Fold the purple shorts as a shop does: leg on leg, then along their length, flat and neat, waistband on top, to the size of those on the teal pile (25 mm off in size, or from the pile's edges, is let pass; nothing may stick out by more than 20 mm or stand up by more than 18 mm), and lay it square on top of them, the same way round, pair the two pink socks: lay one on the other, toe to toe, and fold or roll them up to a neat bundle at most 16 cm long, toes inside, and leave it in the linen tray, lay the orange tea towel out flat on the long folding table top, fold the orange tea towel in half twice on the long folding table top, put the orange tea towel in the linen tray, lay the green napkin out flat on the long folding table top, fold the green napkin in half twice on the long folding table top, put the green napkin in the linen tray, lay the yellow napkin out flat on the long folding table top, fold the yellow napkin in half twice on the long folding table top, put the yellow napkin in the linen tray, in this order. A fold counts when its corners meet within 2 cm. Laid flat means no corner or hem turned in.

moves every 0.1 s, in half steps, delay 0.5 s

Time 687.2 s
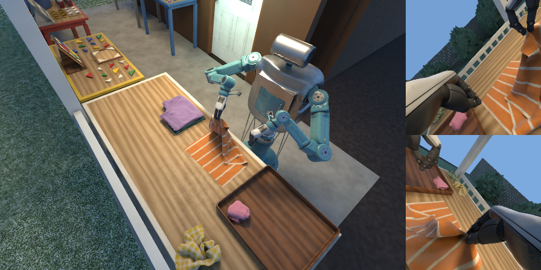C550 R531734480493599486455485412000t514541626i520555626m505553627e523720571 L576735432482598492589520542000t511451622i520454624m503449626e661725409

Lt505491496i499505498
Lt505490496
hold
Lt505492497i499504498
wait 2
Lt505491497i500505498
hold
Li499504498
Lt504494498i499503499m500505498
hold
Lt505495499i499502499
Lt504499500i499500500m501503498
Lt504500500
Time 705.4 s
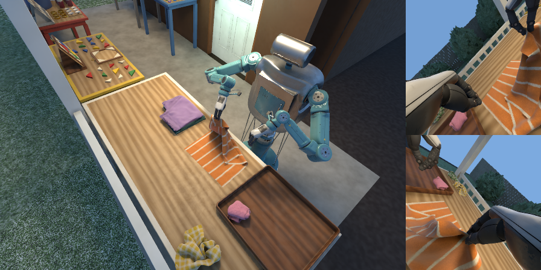C550 R531734480493599486455485412000t514541626i520555626m505553627e523720571 L576735432482598492589520542000t511450622i521455624m504448626e661725409

Lt505492497i499504498m500507497
hold
Lt505495498i500502499m501506497
Li500502499m501506497
Lt505494498i499503499
Lt505492497i499504498m501507497
Lt505493498
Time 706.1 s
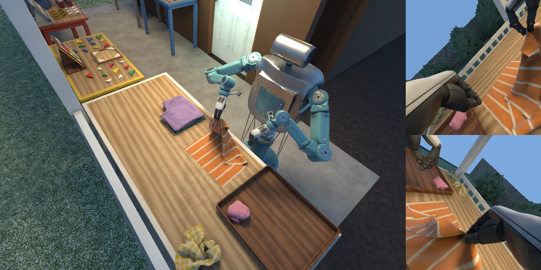C550 R531734480493599486455485412000t514541626i520555626m505553627e523720571 L576735432482598492589520542000t511450622i521455623m503448626e661725409

Lt505494498i500503499m501506497
Lt505493498
Lt505495498i500502499m500506497
Lt504497499i499501499m500505497
hold
Lt505494498i499503499m501506497
Lt505491496i499505498m501507496
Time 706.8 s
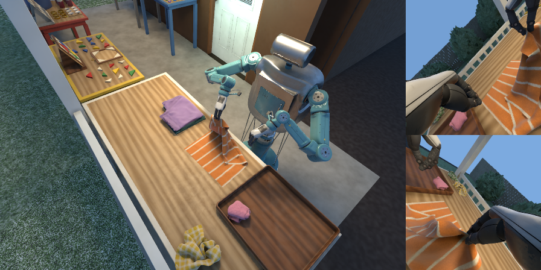C550 R531734480493599486455485412000t514541626i520555626m505553627e523720571 L576735432482598492589520542000t511450622i521455624m504448626e661725409

Lt505492497i500504498m500507497
Lt505493497
Lt505492497i500504498
Li499503499
hold
Lt505494498m501506497
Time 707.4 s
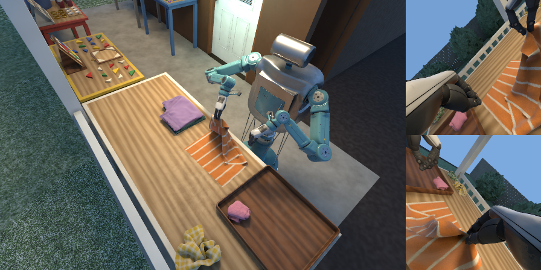C550 R531734480493599486455485412000t514541626i520555626m505553627e523720571 L576735432482598492589520542000t511450622i520455624m504447626e661725409

Lt505495498i500502499
Lm501505497
hold
Lt505492497i499503498m501506497
Lt505490497i499505498m501507497
Lt506489496i499505498
Lt506491497i500504499
Lt505497499i500501499m501505497
Lt505499500i500500499m501505498
Lt504505502i500496501m501502499
Lt504502501i500497501m501503499
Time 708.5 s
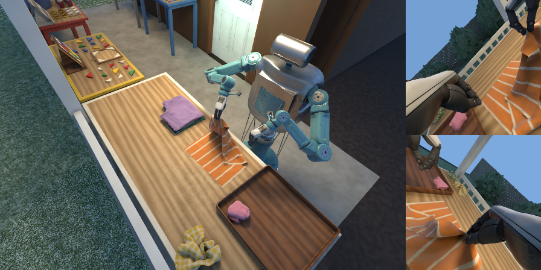C550 R531734480493599486455485412000t514541626i520555626m505553627e523720571 L576735432482598492589520542000t511450622i520455623m503448626e661725409

Lt504502501m500502499
hold
Lm500503498
Li500497501
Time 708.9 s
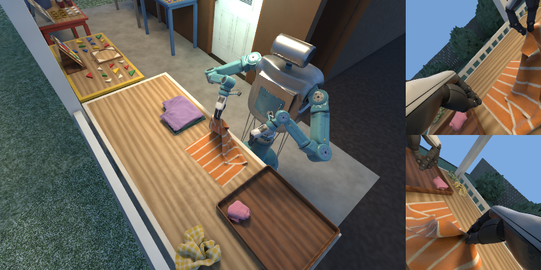C550 R531734480493599486455485412000t514541626i520555626m505553627e523720571 L576735432482598492589520542000t511452623i521454624m504448627e661725409

hold
Lt505501500i500498500
Lt505500500i500499500m501503498
Lt505499500i500499500
Lt505496500i500500499m501504498
Lt505495499
Lt505498500i500499500
Lt504501501i500497501m500503499
Lm500503498
Lt504502501
Lt504503501i500496501m500502498
Lt504502501i500498501m500503499
Lt505499500i500499500m501504498
Lt505497499i500500499m501505498
Lt505495498i500502499m501505497
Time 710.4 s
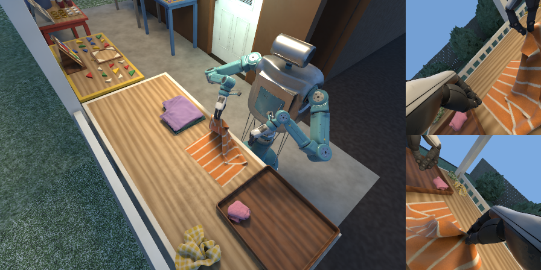C550 R531734480493599486455485412000t514541626i520555626m505553627e523720571 L576735432482598492589520542000t511452623i521454624m504447626e661725409

Lt505491496i499505498m500507496
Lt505489496i499506498m500508496
Lt505490496
Lt505492497i500504498m501506497
Lt505496499i500501499m501505498
Lt505495498i500502499m501505497
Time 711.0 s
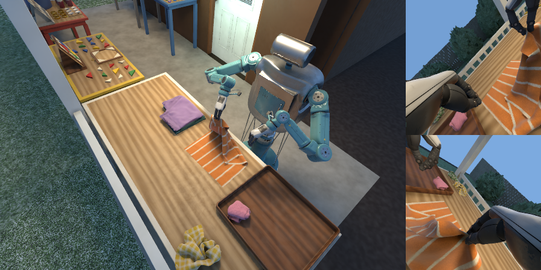C550 R531734480493599486455485412000t514541626i520555626m505553627e523720571 L576735432482598492589520542000t511451622i521454624m504447626e661725409

Lt505493498i499503499m501506497
Lt505492497i499504498
hold
Lt505494498i500503499
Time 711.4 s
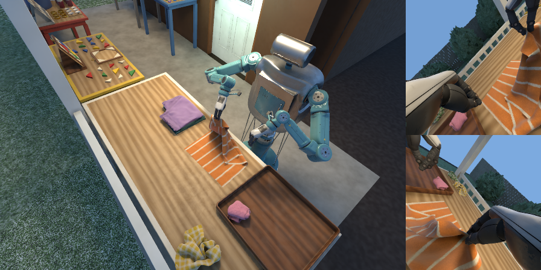C550 R531734480493599486455485412000t514541626i520555626m505553627e523720571 L576735432482598492589520542000t511451622i521455624m503448626e661725409

Lt506492497i500504498m501507496
Lt505493497i500504498
Lt505494498i500503499m500506497
Lt505491497i499505498m500507497
Li499504498
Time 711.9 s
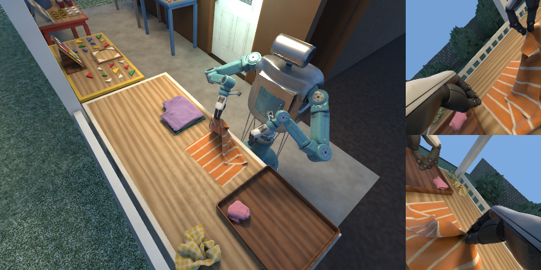C550 R531734480493599486455485412000t514541626i520555626m505553627e523720571 L576735432482598492589520542000t511451622i520454624m504447626e661725409

Lt505496499i499501499m501505498
Lt505497499
Lt505495498i500502499m501506497
Lt505494498i500503499
Lt505492497i500504498m501507496
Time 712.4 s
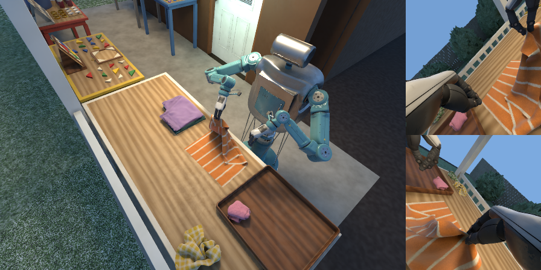C550 R531734480493599486455485412000t514541626i520555626m505553627e523720571 L576735432482598492589520542000t511451622i521455624m503448626e661725409

Lt505493497
hold
Lt505490496i499505498
Lt505488496i499506498m500508496
hold
Lt505494498i499503499m500506497
Lt503507502i500495502m500502499
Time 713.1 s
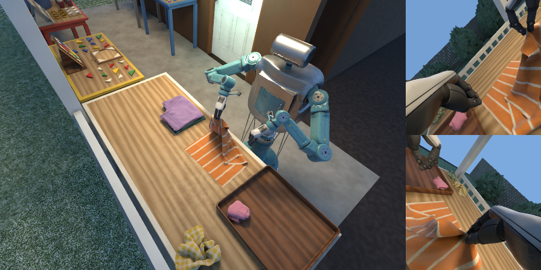C550 R531734480493599486455485412000t514541626i520555626m505553627e523720571 L576735432482598492589520542000t512451622i521455623m504448626e661725409

hold
Lt504503501i500497500m501503498
Lt504499500i499500500m501504498
Lt504498500i499501499
Lt505497499
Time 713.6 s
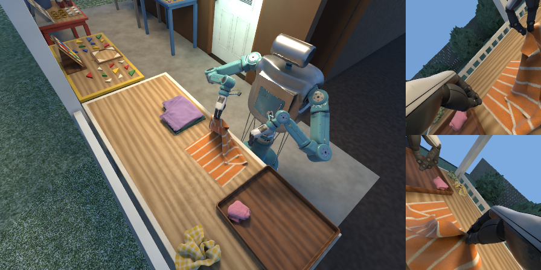C550 R531734480493599486455485412000t514541626i520555626m505553627e523720571 L576735432482598492589520542000t512451622i521454624m503448626e661725409

Lt505493497i500504498m501506497
Lt505490496i500505497m501507496
Lt505488495i499507497m500508496
Lt505487495
hold
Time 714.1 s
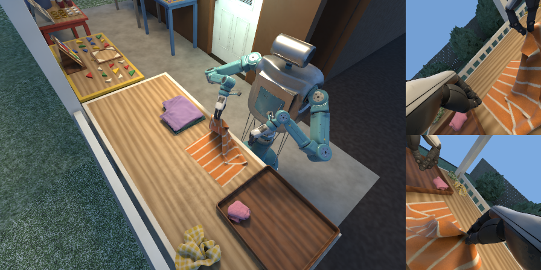C550 R531734480493599486455485412000t514541626i520555626m505553627e523720571 L576735432482598492589520542000t511452622i520454624m504448626e661725409

Lt505492497i500504498m501507497
Lt505494498i500503499m502506497
Li500502499
Lt505494498m501506497
hold
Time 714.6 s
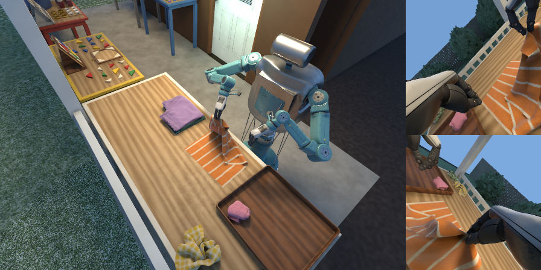C550 R531734480493599486455485412000t514541626i520555626m505553627e523720571 L576735432482598492589520542000t511450622i520455623m503448626e661725409

Lt505492497i499504498
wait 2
Lm501507496
hold
Li499504498
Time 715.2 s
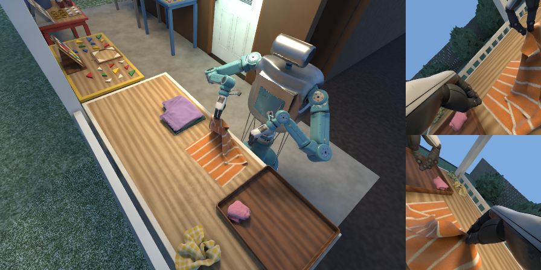C550 R531734480493599486455485412000t514541626i520555626m505553627e523720571 L576735432482598492589520542000t511451622i520455624m504447626e661725409

Lt505491496i499505498
Lt505490496
Lm500508496
Lt505491496
Lt505492497m500507497
Li500504498
hold
Lt505493498
Lt505492497
Li499503499
Lt505493498m501506497
Lt505494498i499503499
Lt505496498i499502499m501505497
Lt505497499i500501499
Lt505495498i500502499
Lt505490496i499505497m501507496
Lt505489495i499506497m501508496
Lt505488495i499506497
Lt506487495i499507497m500509496
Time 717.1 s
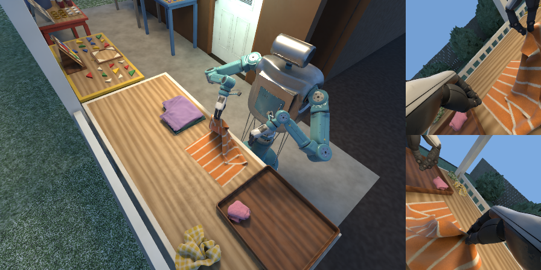C550 R531734480493599486455485412000t514541626i520555626m505553627e523720571 L576735432482598492589520542000t511451622i521455624m504448626e661725409

L495502496502498497500t505489496i499505498m500507496
L483508490504496491500t505502500i500495501m500498498
L469518482509492484500t505518502i501482502m500491498
L455530476514490478500t504525503i501478502m500486500
L448538476515486474500m500487500
L444544478516486472500i500488501
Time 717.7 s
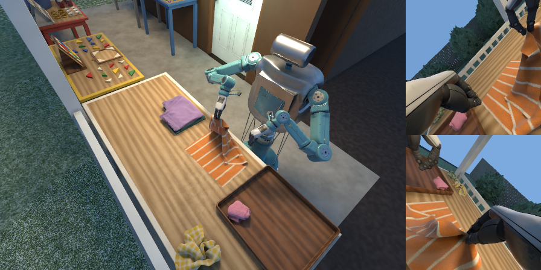C550 R531734480493599486455485412000t514541626i520555626m505553627e523720571 L576736431482598492589519542000t511450622i520455623m503447626e661725409

L443548482515486474500t501505500
L445552486516486475500i500498500
L444556491516486475500
L442560497516486475500
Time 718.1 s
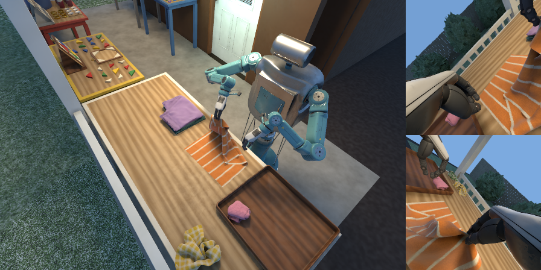C550 R531734480493599487455485412000t514541626i520555626m505553627e523720571 L568741427498600500587502550021t514471624i521435625m503434625e650725411

L441566505517488478500
L438574516517488478500
L443582519516488479500
L457588520516490482500
